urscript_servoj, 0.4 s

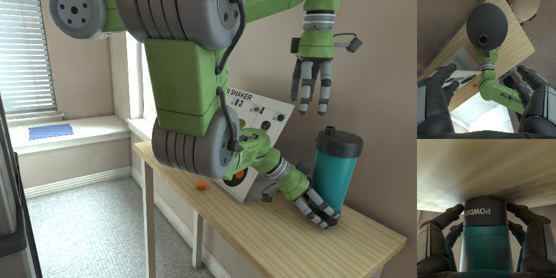R joints -29 11 -9 73 104 76 158, 551 -147 28, 61 -50 -61, 64 77 0, 74, tips 18 -48 147, 18 42 146, -18 42 147, -18 -44 147. L joints -35 7 78 26 126 140 -152, 486 -89 299, 2 -1 -100, -69 -73 -1, 109, tips 18 63 146, 18 -62 147, -18 -62 147, -18 63 147. Torso joints 840. Base. Camera -41 -446 420, 55 76 -35, 82 -57 5
servoj([-0.5102, 0.1950, -0.1520, 1.2765, 1.8150, 1.3275, 2.7536]) # right
rq_move(105) # right
set_thumb([0.018, -0.048, 0.147]) # right
set_index([0.018, 0.042, 0.146]) # right
set_middle([-0.018, 0.042, 0.147]) # right
set_ring([-0.018, -0.044, 0.147]) # right
servoj([-0.6178, 0.1144, 1.3603, 0.4532, 2.1939, 2.4461, -2.6559]) # left
rq_move(35) # left
set_thumb([0.018, 0.063, 0.146]) # left
set_index([0.018, -0.062, 0.147]) # left
set_middle([-0.018, -0.062, 0.147]) # left
set_ring([-0.018, 0.063, 0.147]) # left
set_torso([0.840])
set_base([0.000, 0.000, 0.0000])

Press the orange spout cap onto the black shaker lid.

servoj([-0.5105, 0.1962, -0.1485, 1.2678, 1.8133, 1.3256, 2.7573]) # right
rq_move(110) # right
set_thumb([0.018, -0.047, 0.147]) # right
set_index([0.018, 0.039, 0.146]) # right
set_middle([-0.018, 0.039, 0.147]) # right
set_ring([-0.018, -0.039, 0.147]) # right
servoj([-0.5164, -0.4456, 1.6285, 0.8036, 2.0666, 2.6106, -2.8353]) # left
rq_move(34) # left
set_torso([0.841])
set_base([0.000, 0.000, -0.0001])
